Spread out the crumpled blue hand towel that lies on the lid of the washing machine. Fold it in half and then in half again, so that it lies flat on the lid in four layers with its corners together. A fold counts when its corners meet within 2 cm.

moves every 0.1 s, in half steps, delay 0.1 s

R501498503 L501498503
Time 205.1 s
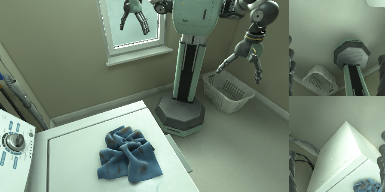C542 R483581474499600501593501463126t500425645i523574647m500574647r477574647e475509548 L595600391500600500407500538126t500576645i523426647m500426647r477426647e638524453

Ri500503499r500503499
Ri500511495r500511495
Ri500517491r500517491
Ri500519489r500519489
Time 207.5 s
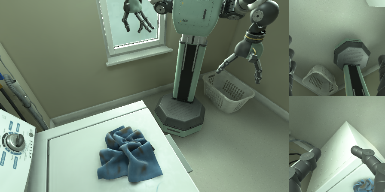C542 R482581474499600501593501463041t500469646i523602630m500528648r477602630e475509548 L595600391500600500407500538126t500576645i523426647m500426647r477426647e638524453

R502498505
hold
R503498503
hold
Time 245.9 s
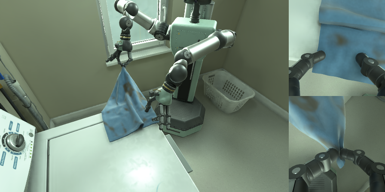C542 R464632465487593466406500535001t500493642i523603628m500512643r477603628e460571562 L503647379450583474452499588043t500536645i523398629m500475646r477397629e593593457

Lt500493499i500501501m500511497r500501501
Lt500483495i500504504m500528489r500505504
L504500501t500498500i500499500m500498501r500499500
L504502501t500500501i500499499r500499499
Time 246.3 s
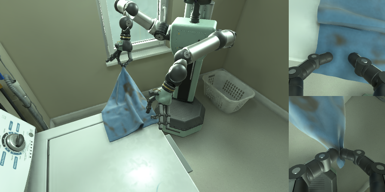C542 R464632465487593466406500535001t500493642i523603628m500512643r477603628e460571562 L503648379450583474452499588014t500523643i523399630m500491641r477400631e593593457

L505504504
L505504504i500498498
L503504503
L503506503
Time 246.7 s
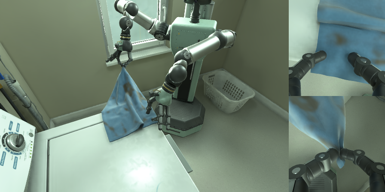C542 R464632465487593466406500535001t500493642i523603628m500512643r477603628e460571562 L503649379450583474452499588033t500526645i523400631m500476647r477398629e594593457

L503508503
L504508501
L505508504
L505508504m500499500
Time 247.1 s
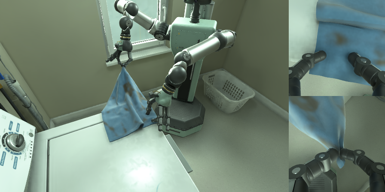C542 R464632465487593466406500535001t500493642i523603628m500512643r477603628e460571562 L503650379450582473452499588033t500526645i523399631m500476647r477398629e594593457

hold
L503508503
Lm500499500
hold
Lt500488500i500496496m500509501r500499499
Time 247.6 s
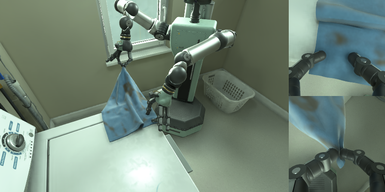C542 R464632465487593466406500535001t500493642i523603628m500512643r477603628e460571562 L503650379450582473452499588033t500526645i523399631m500476646r477398629e594594456

Lt500477494m500517494
Lt500476493m500517495
Lt500476491m500517494
Lt500478490m500516492
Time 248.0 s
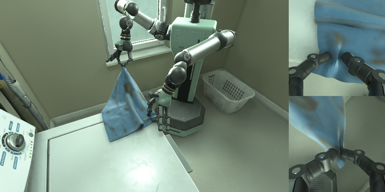C542 R464632465487593466406500535001t500493642i523603628m500512643r477603628e460571562 L503651379450582474452499588004t500510642i523398630m500489643r477397628e594594457

Lt500483492m500516492
Lt500485493m500516492
Lm500516492
hold
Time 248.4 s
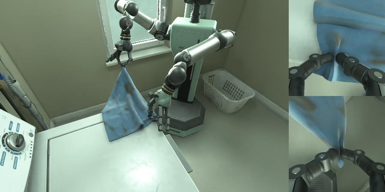C542 R464632465487593466406500535001t500493642i523603628m500512643r477603628e460571562 L503651379450582474452499588001t500507642i523398630m500488643r477397628e594594457

hold
hold
Lm500516492
hold
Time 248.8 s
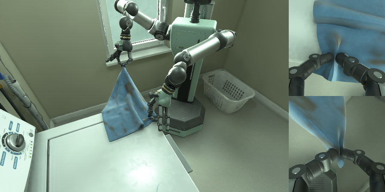C542 R464632465487593466406500535001t500493642i523603628m500512643r477603628e460571562 L503651379450582474452499588001t500507642i523398630m500488643r477397628e594594457

hold
hold
hold
hold
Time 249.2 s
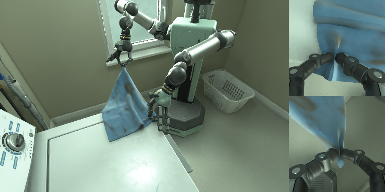C542 R464632465487593466406500535001t500493642i523603628m500512643r477603628e460571562 L503651379450582474452499588001t500507642i523398630m500488643r477397628e594594457

hold
hold
hold
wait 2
R504482489499496502500 L510480497500496500500
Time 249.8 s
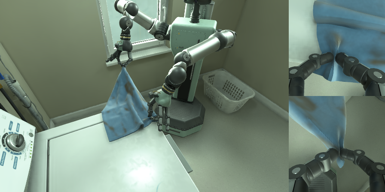C542 R464632465487593466406500535001t500493642i523603628m500512643r477603628e460571562 L503651379450582474452499588001t500507642i523398630m500488643r477397628e594594457

R504466478497494501500 L515456495497494501500
R506458472496492501500 L515438495496494505500t500487493m500516492
R505456470493492502500 L517434495496494505500
R503458467490492503500 L522436493496492505500
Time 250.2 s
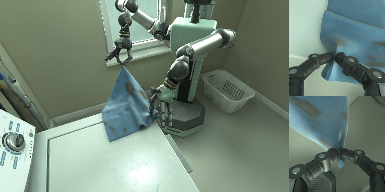C542 R465624459488592463404500530001t500493642i523603628m500512643r477603628e462568558 L506640377449581470448500586001t500506642i523398630m500487643r477397628e597588458

R502460460488492504500 L526438488495490507500m500516492
R501458449485490505500e516486480 L530436481492488510500
R502454441483490505500 L537434475491486512500
R503450433479490505500 L545428470491484514500
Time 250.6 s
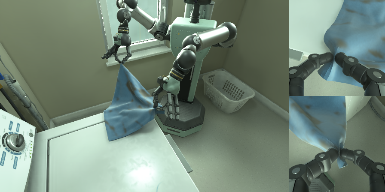C542 R464615448489587453403500523001t500493642i523603628m500512643r477603628e466565555 L511626373447575461441500581001t500506642i523398630m500487643r477397628e604580457

R502448424475488506500 L549422465489482513500
R501446422473486505500 L549422465489482513500
R497448420473488503500 L549424465486482514500
R500450419473488503500 L550428461486482514500
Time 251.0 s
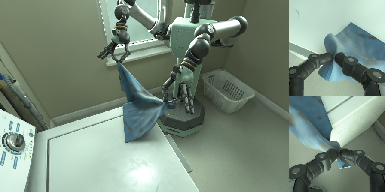C542 R464604430491577436401500514001t500493642i523603628m500512643r477603628e467565549 L521609364446566447430501572001t500506641i523398630m500487643r477397628e614573457

R504454414473488503500 L550434461487484512500m500516492
R505462410473490503500i500501499 L550438456487484512500
R508470409473492503500 L549444454487482512500
R508476407474492501500 L550452450486482510500
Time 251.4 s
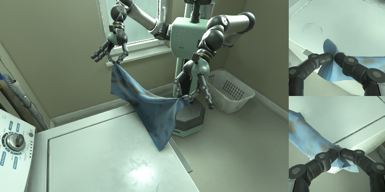C542 R465595409496563423400500505001t500493642i523603629m500512643r477603628e469568539 L532595354448555434421500562001t500505641i523398630m500487643r477397628e621571457

R508480407474494501500 L550458450486484510500
R511484406474494501500 L548462449486486510500
R512484404475494499500 L548466449486486508500
R512486404475494499500 L546466449486486508500
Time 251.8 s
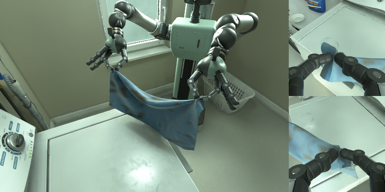C542 R466591388500549413400500500001t500493642i523603629m500512643r477603628e473573526 L543586342453545424415501552001t500505641i523398629m500487643r477397628e623571456

R511486406475494499500 L546466451486486508500m500516493
R509488410477494500500 L542466454486486508500
R508488420478496501500 L538470461487488506500
R508490437481496499500 L531476469490490505500
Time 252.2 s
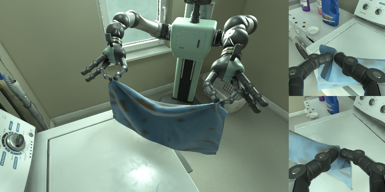C542 R468589367504534406400500496001t500493642i523603629m500512642r477603628e482581510 L551580331459535416410500544001t500505641i523398629m500486643r477397628e621574454

R507494458485498499500 L522482480492492504500
R504496482 L513488494495496502500
R503496499
hold
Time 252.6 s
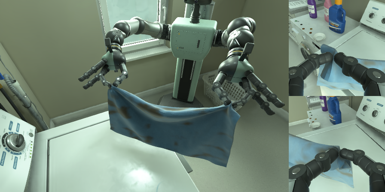C542 R469588361505528404400500495001t500493642i523603629m500512642r477603628e487586504 L554577327461531413409500541001t500505641i523398629m500486643r477397628e621575454

hold
hold
hold
R502498507 L502502505
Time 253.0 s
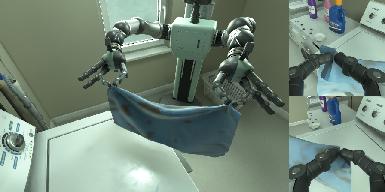C542 R469588361505528404400500495001t500493642i523603629m500512642r477603628e487586503 L554577327461531413409500541001t500505641i523397629m500486643r477397628e621575454

L502502505
R502498507
hold
hold
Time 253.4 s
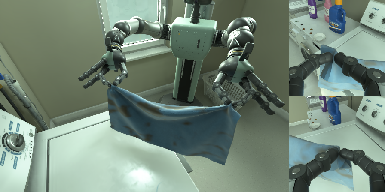C542 R469588361505528404400500495001t500493642i523603629m500512642r477603628e486586504 L554578328461531413409500541001t500505641i523397629m500486643r477397628e621575454

hold
hold
hold
hold
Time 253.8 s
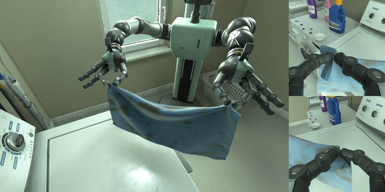C542 R469588361505528404400500495001t500493642i523603629m500512642r477603628e486586504 L554578328461531413409500541001t500505641i523397629m500486643r477397628e621575454

hold
hold
hold
hold
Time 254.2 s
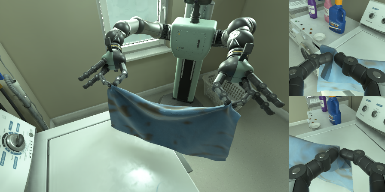C542 R469588361505528404400500495001t500493642i523603629m500512642r477603628e486586504 L554578328461531413409500541001t500505641i523397629m500486643r477397628e621575454

hold
hold
hold
hold
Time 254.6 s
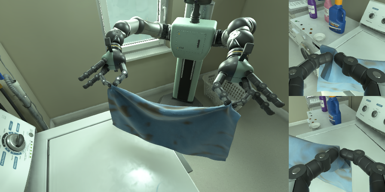C542 R469588361505528404400500495001t500493642i523603629m500512642r477603628e486586504 L554578328461531413409500541001t500505641i523397629m500486643r477397628e621575454

hold
hold
hold
hold
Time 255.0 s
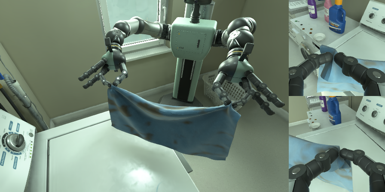C542 R469588361505528404400500495001t500493642i523603629m500512642r477603628e486586504 L554578328461531413409500541001t500505641i523397629m500486643r477397628e621575454

hold
hold
hold
hold
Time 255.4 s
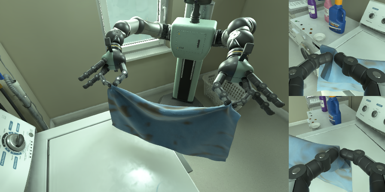C542 R469588361505528404400500495001t500493642i523603629m500512642r477603628e486586504 L554578328461531413409500541001t500505641i523397629m500486643r477397628e621575454

hold
hold
hold
hold
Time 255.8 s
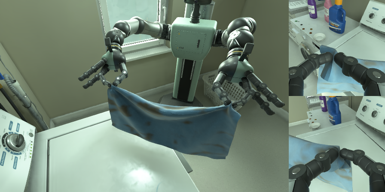C542 R469588361505528404400500495001t500493642i523603629m500512642r477603628e486586504 L554578328461531413409500541001t500505641i523397629m500486643r477397628e621575454

hold
hold
hold
hold
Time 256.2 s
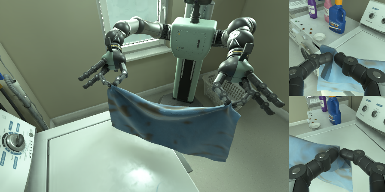C542 R469588361505528404400500495001t500493642i523603629m500512642r477603628e486586504 L554578328461531413409500541001t500505641i523397629m500486643r477397628e621575454

hold
hold
R496520505503502499500 L498520506502500501500
R490542505506504500500 L492542505503500499500
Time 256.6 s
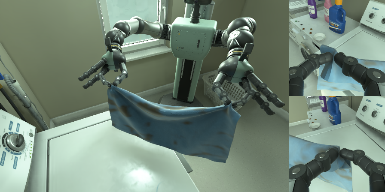C542 R468589361505529404400500495001t500493642i523603629m500512642r477603628e486586504 L554579328461531413409500541001t500505641i523397629m500486643r477397628e622576453

R486554503506506500500 L489554507503500497500
R487554506509506499500 L490554511505500498500
R494552517511504500500 L495550519507500498500
R502548529515504501500 L504548529510500497500
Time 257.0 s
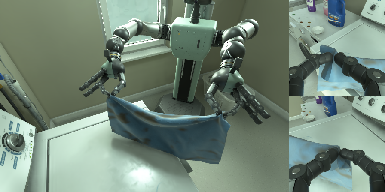C542 R465602362501535406400500499001t500493642i523603629m500512642r477603628e482588505 L551592329462536415409500541001t500505641i523397629m500486643r477397628e625577452

R512548543519504501500 L513546541515500495500
R521548554523504500500 L520548550518500492500e529496498
R523548559526504499500 L522550557521502490500
R525550560528502500500 L521550559521502490500
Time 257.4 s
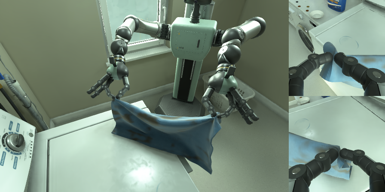C542 R469613373498550413400500503001t500493642i523603629m500512643r477603628e477584512 L555603340464548420409500541001t500505641i523397629m500486643r477397628e633574452

R525552560528502500500 L522550557521500490500
R525552560528504500500 L522550557521500490500
R524552562528504500500 L523550559522500491500
R524550558526502499500 L522550557521502490500
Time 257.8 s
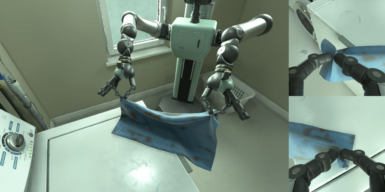C542 R474626386496566425400500505001t500493642i523603629m500512643r477603628e475580517 L559615352467562428409500541001t500505641i523397629m500486643r477397628e640572453

R517548542524504498500 L518542545518502492500
R508544520520504499500 L511538529515500493500
R495532485511504500500 L499530502
R483522458504504499500 L490522479
